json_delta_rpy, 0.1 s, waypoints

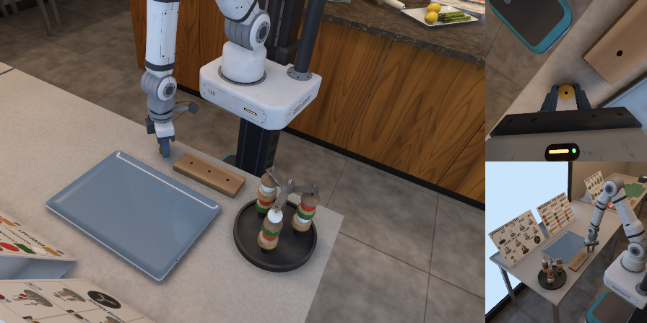R 416 -23 14, 0 0 -100, 59 81 0, 32. Base. Camera 931 534 708, -63 -35 -70, -57 82 10

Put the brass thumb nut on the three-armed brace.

{"arm": {"position": {"x": 0.4, "y": 0.6, "z": -0.1}, "rotation": {"roll": 0.1, "pitch": 0.0, "yaw": 0.4}, "grip": 0.24}, "base": {"forward": -0.2, "left": 0.0, "turn_left": 0.0}}
